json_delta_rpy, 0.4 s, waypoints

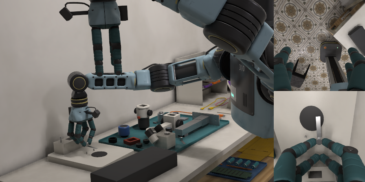R 582 -374 67, 0 0 -100, 69 72 -1, 9, tips 19 -13 131, 19 12 131, -19 7 129, -19 -7 129. L 495 238 429, 0 0 -100, 0 -100 0, 112, tips 19 66 131, 19 -66 131, -19 -66 131, -19 66 131. Base. Camera 526 1186 567, -9 -97 -20, -99 11 -5

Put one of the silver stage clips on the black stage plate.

{"right": {"position": {"x": 1.3, "y": 2.8, "z": -6.1}, "rotation": {"roll": 0.1, "pitch": -0.4, "yaw": -0.3}, "grip": 0.00, "thumb": {"thumb_x": 0.0, "thumb_y": 2.9, "thumb_z": -0.9}, "index": {"index_x": 0.0, "index_y": -4.4, "index_z": -0.9}, "middle": {"middle_x": 0.0, "middle_y": 0.9, "middle_z": -0.1}, "ring": {"ring_x": 0.0, "ring_y": -0.4, "ring_z": 0.4}}, "left": {"position": {"x": -0.9, "y": -1.0, "z": 0.9}, "rotation": {"roll": 0.0, "pitch": -0.1, "yaw": 0.0}}, "base": {"forward": 0.2, "left": -0.3, "turn_left": 0.0}}
